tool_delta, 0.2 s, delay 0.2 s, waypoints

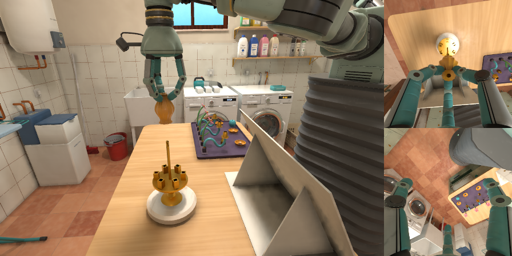R 587 -119 1034, 0 100 0, -88 0 -48, 142, tips 0 -82 147, 71 41 147, -71 41 147. L -70 98 459, -2 100 1, -46 -2 89, 18, tips 0 19 146, 15 -8 146, -13 -7 145. Base. Camera 452, -1 38 93, 100 2 0

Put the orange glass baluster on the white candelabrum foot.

R500500500500500500500 L501500510499500501486t500487494i494510495m504507497 B500500499
